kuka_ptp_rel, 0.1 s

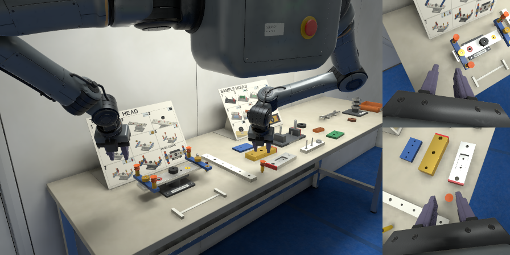R joints 13 49 -61 114 -55 -86 -13, 311 -290 119, 37 -41 -84, -74 -67 0, 41. L joints 83 88 -138 136 -7 -34 -105, 308 296 226, 47 -22 -86, -42 -91 0, 34. Torso joints 669. Base. Camera -585 478 618, 85 -42 -33, -45 -89 -3

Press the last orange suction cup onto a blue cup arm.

R: PTP_REL {A1 4.37, A2 -0.06, A3 -6.73, A4 -2.03, A5 3.39, A6 1.64, A7 0.93}
L: PTP_REL {A1 -0.16, A2 -0.17, A3 -0.13, A4 -0.14, A5 0.35, A6 0.01, A7 -0.14}
SET_torso({t1 1.1})
